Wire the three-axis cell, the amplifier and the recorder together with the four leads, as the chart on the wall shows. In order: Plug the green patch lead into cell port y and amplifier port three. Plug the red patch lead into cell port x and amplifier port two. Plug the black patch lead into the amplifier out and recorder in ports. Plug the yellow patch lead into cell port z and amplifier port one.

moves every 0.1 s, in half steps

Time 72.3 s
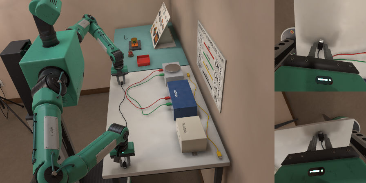C536 R459746441500600500400500492027e413662365 L445745617500600500600500507027e393652684

hold
hold
R498498500498500500473 L498498500500500500473
hold
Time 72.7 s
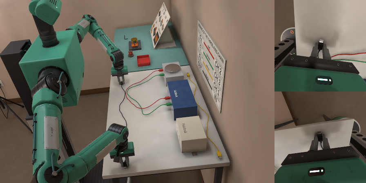C536 R459745441500600500400500492016e414663365 L445745617500600500600500507016e393652684

R498500500500500500500
hold
R500496500 L498496500
R502484500 L502484500
R504468501500496500500 L506468501500504500500
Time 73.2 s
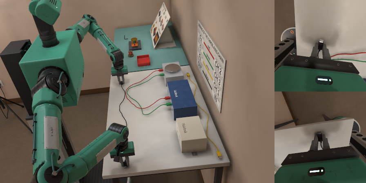C536 R459744441500600500400500492016e414662365 L445744617500600500600500507016e393652684

R508450500500484500500 L510448500498516500500
R514440501500472500500 L515438499500528500500
R518450502500474500500 L518450493500526500500
R522468503500482500500 L520468490500518500500
